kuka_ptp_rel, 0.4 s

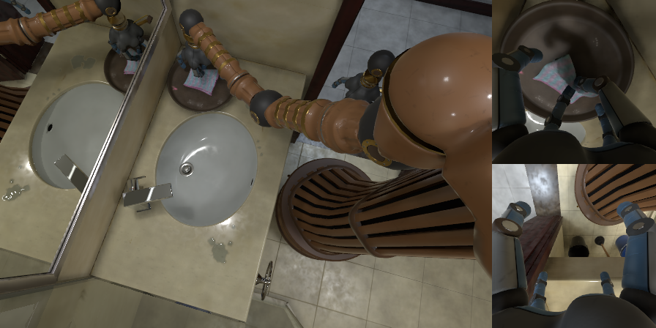R joints -35 -23 4 127 2 -104 -58, 324 -105 876, 0 0 -100, 0 100 0, 195, tips 0 -110 179, 109 0 179, 0 109 179, -109 0 179. L joints 11 34 -5 59 3 -91 127, 775 343 863, 2 0 -100, 69 -73 1, 4, tips 0 14 180, 87 0 179, 0 -9 177, -87 0 179. Torso joints 547. Camera 50 549 1955, 24 -14 -96, -49 -87 1

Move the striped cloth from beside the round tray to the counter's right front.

L: PTP_REL {A1 1.29, A2 -3.88, A3 -1.36, A4 7.83, A5 3.81, A6 -1.66, A7 -14.08}
L: GRIP(0.0)
